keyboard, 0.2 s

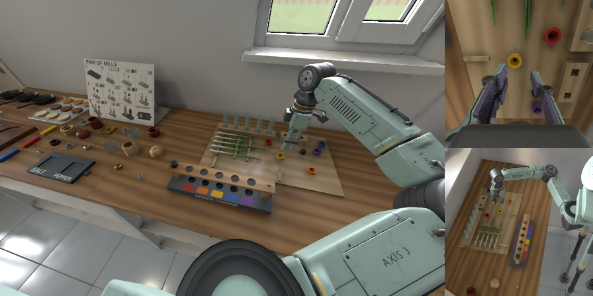R 256 404 435, -1 100 0, 25 0 97, 40. Base. Camera 500, 0 71 71, 100 0 0

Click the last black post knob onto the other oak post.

> d42 f7 w11
